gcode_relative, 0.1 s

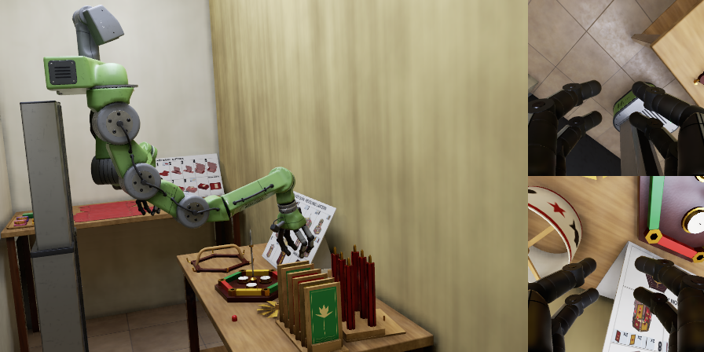R 624 -102 149, 23 13 -97, -50 87 0, 38, tips 18 -27 146, 18 27 147, -18 27 147, -18 -27 147. L 224 590 202, -1 0 -100, 71 -71 0, 30, tips 18 23 147, 18 -23 147, -18 -23 147, -18 23 147. Base. Camera 22 -1676 642, 30 94 -14, 95 -31 -6

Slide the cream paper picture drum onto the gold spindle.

T1 G91 G1 X-0.3 Y0.4 Z0.2 A0.0 B0.0 C0.0 S38.1
T2 G91 G1 X-0.4 Y0.3 Z-0.2 A0.0 B0.0 C0.0 S30.1
M100 (base) 9.7 -24.1 -0.1
